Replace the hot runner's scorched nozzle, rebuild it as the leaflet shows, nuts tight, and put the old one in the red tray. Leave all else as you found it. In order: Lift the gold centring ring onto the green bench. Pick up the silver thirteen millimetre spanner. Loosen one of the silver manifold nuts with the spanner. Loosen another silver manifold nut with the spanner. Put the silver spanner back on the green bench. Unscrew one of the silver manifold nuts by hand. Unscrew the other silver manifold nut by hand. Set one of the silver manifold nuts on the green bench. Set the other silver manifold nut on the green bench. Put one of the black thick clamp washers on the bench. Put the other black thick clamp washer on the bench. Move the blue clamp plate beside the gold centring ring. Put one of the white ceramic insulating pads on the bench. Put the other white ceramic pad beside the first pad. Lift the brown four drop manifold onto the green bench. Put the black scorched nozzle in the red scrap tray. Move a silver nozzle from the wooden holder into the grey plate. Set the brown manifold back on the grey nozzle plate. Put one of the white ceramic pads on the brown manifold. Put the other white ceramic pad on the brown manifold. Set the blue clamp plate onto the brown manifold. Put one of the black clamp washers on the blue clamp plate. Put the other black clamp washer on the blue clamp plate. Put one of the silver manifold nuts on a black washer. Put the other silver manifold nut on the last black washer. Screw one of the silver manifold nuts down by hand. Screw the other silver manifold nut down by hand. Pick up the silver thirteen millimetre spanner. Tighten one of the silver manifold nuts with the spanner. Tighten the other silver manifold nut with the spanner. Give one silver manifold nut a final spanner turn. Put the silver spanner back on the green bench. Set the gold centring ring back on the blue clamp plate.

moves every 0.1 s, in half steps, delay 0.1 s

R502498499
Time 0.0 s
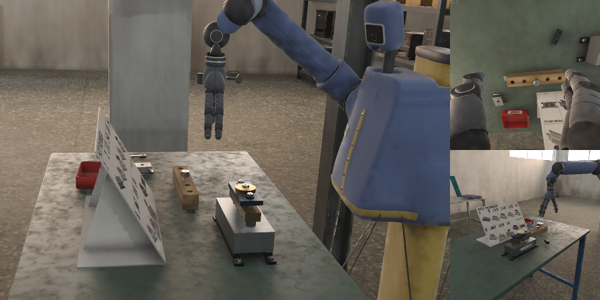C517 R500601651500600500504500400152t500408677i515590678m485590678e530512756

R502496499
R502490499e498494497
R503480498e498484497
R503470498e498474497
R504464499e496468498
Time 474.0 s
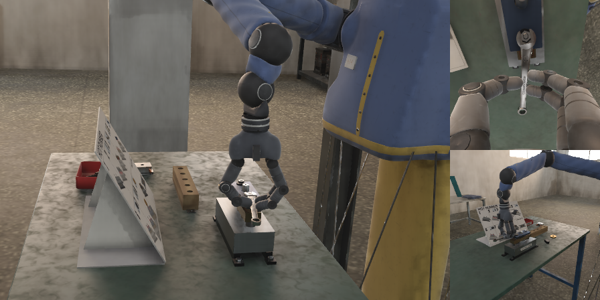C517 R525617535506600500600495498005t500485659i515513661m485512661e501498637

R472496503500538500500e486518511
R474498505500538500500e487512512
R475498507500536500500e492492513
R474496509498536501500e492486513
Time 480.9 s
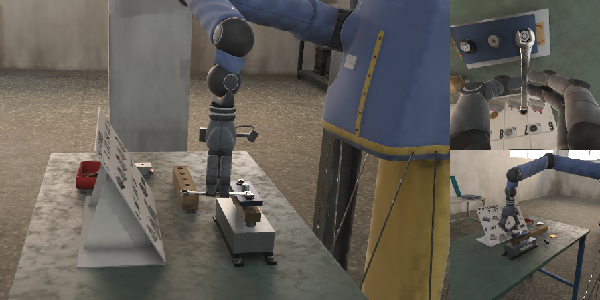C517 R506617553500600494497494400005t500485659i515513661m485514661e485501660

R501496522500520500500m500487492e503472508
R501496522500518500500e502480506
R502496516502512499500
R501496512502506499500
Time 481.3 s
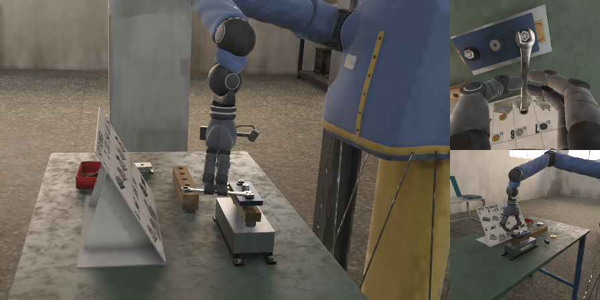C517 R506617555499600494484494401005t500486659i515513661m485514661e485497662

hold
hold
R502496513501508502500
R504496519500516500500
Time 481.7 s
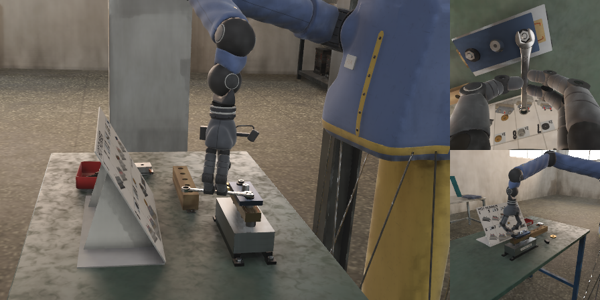C517 R506617555499600494482494402005t500486659i515513661m485514661e485497662

R504496522500520500500
R504496522500520500500
R503496518502514499500
hold
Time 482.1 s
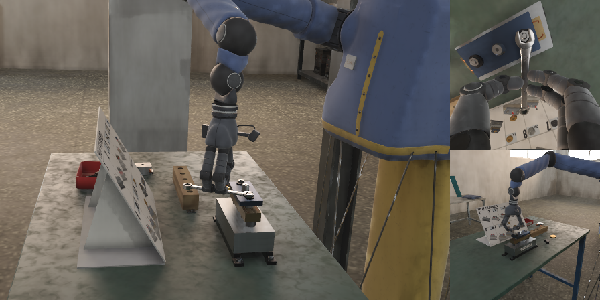C517 R506617558498600494471494404005t500486659i515513661m485514661e484498664

hold
hold
R505498514500508500500
R506498518500516500500
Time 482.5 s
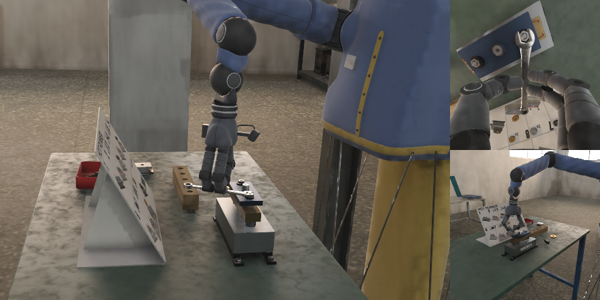C517 R507617558499600494468494405005t500486659i515513661m485514661e483498664

R507496522500522500500
R508496521502520499500
R506496515502512499500
hold
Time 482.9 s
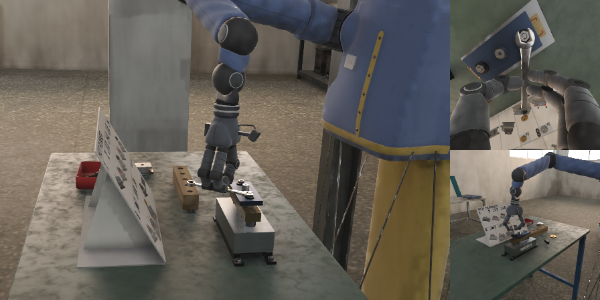C517 R507617561498600495456494410005t500486659i515513661m485514661e482499666

R504496509
R504496509500502500500
hold
hold
R500496500502486499500t500509494i500489494m500488493
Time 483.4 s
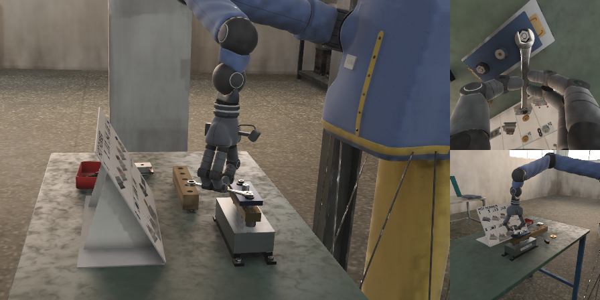C517 R507617561498600494455494411005t500486659i515513661m485514661e482500666

R497496492503476500500t500507495i500491495m500489494e507492490
R498496494501480502500t500505496i500492496m500491495e507492490
Rt500505497
Rt500504497i500493496m500493496
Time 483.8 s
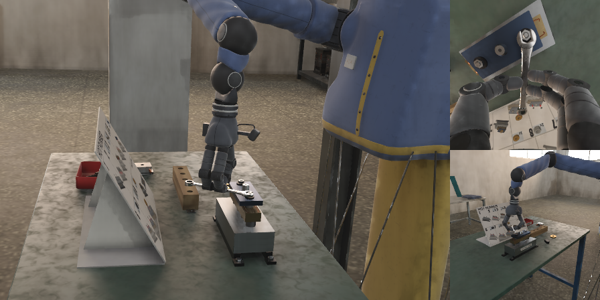C517 R507616559498600495466495406006t500485659i515513661m485512661e483498664

Ri500494497m500494497
Rt500504498m500495497
hold
Rt500504498
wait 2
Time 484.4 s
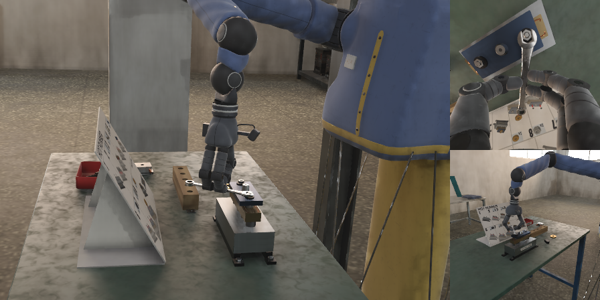C517 R507616560498600495466495406006t500484659i515513661m485512660e483498664

Rm500496497
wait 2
Rm500496498
R500498500
R493498500
R482498503
R477496502
R477496502
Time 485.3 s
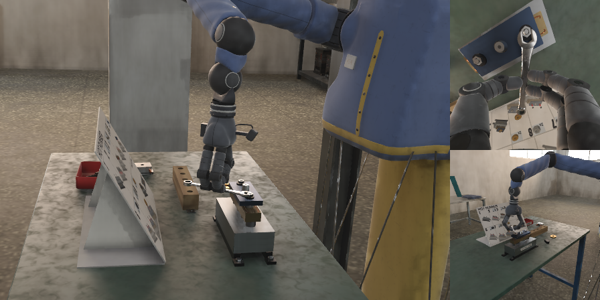C517 R505616560498600495466495406006t500484659i515513661m485512660e483498665

R487496500
hold
hold
hold
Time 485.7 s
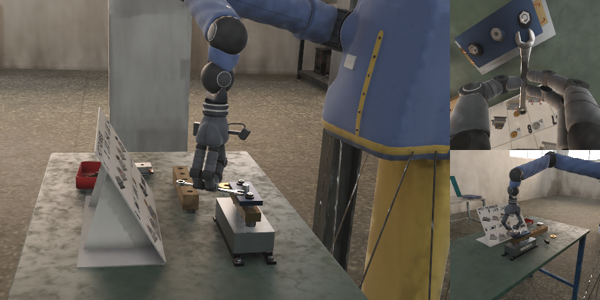C517 R501616560498600495467495406006t500484660i515512660m485512660e482498666

hold
hold
R503488500
R503476498500498500500
R504458489500488500500
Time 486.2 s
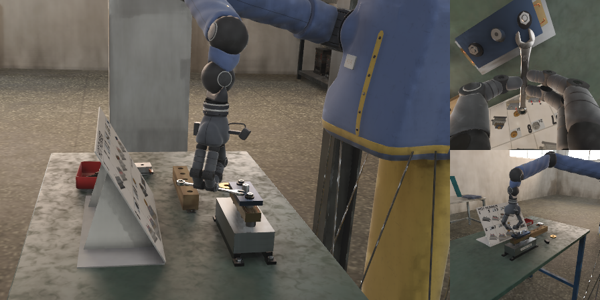C517 R501616560498600495467495406006t500484660i515512660m485512660e482498666

R505448476500472500500e518464487
R509452458498452501500e526460475
R512470446497436500500e529472463
R513496438497430500500e529490453
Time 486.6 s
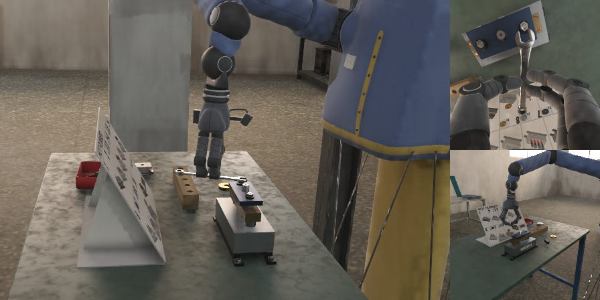C517 R502607556499600494486494401006t500484660i515512660m485512660e486491664

R510516440497434500500e527506449
R509536456497454500500e519518458
R506542475497476500500
R504534492
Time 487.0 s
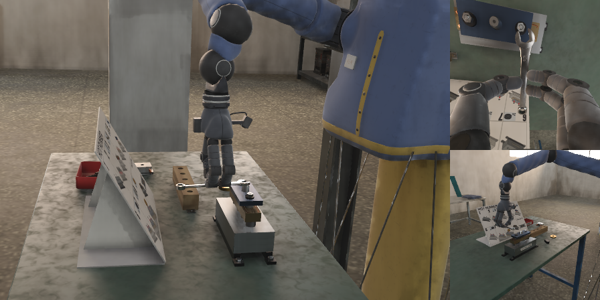C517 R504610544503600493530492405006t500484660i515512660m485512660e491490654

R503522498498498501500t500504497i500496498m500497499
hold
R503500500
hold
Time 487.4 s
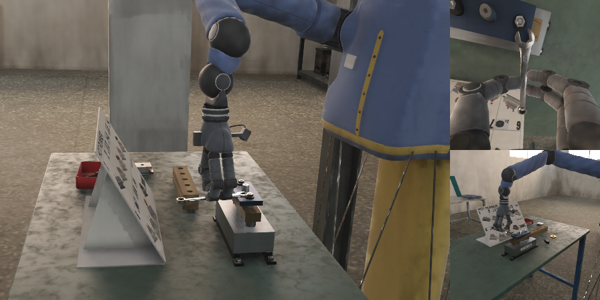C517 R504615543503600493534492406006t500484660i515512660m485512661e491493652

hold
R504498502501498502500
R507498502
R508498504
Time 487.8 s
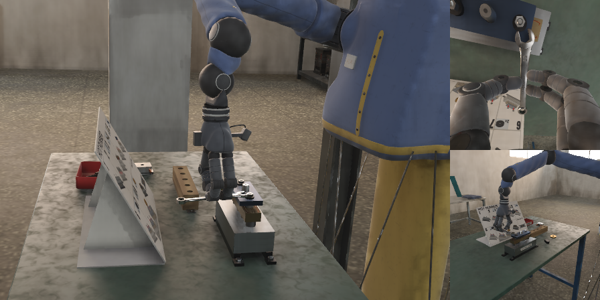C517 R504615543503600493534492406006t500484659i515512660m485512661e491493652

R506498505
R505500504
R504502502
R506502498
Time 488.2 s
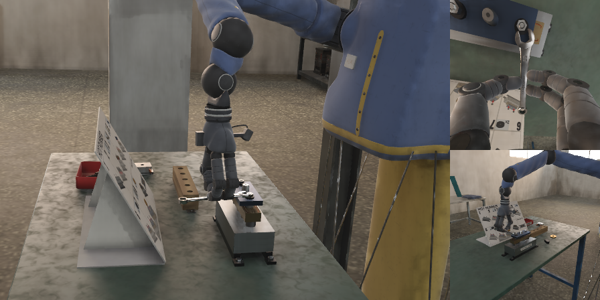C517 R505616543503600493534492406006t500484659i515512660m485512661e491493652

R508500497500496500500
R513498490500486500500
R514496485500476500500
R517496482500472500500
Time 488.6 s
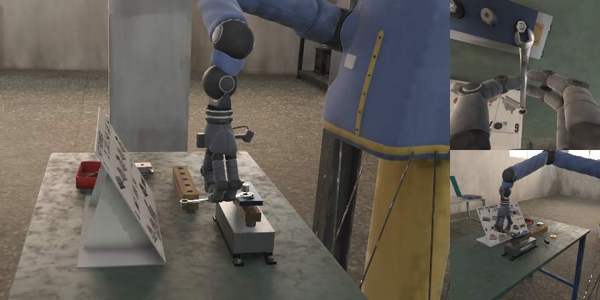C517 R506616543503600493538492408006t500484659i515512660m485512661e492493651

R517498482500470500500
R518498484500470500500
R518498487501472502500e522490476
R512496496500484500500
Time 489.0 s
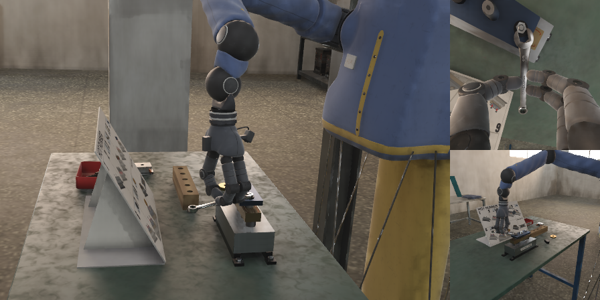C517 R509616539505600494558492419006t500484659i515512660m485512661e495492647

R508496504
hold
R502498503
hold
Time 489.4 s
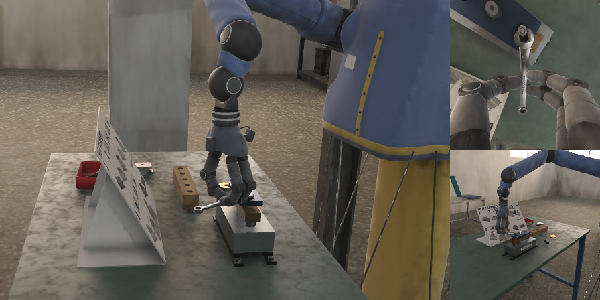C517 R510616539505600494563492423006t500484659i515512660m485512661e496490646

hold
R506498505501500502500t500506496m500496498
R510498510t500510494i500493497m500493496
R509498508501500502500t500513492i500491495m500490495
